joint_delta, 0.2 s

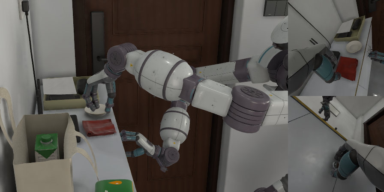R joints 102 45 -116 96 -58 -91 132, 839 -242 751, 98 -10 -19, 19 -2 98, 43, tips 21 27 153, 30 90 154, 6 90 155. L joints 135 25 -85 70 94 -65 3, 932 3 1070, 0 0 -100, -74 68 0, 34, tips 21 -30 153, 29 -85 154, 6 -85 154. Torso joints 312. Camera 1044 1404 1679, -18 -91 -37, -98 19 1

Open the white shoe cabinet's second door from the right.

R500500500500501500500490t500506500i500496500m500494500 L500500500500500500500501t500500501i500500500m500500500
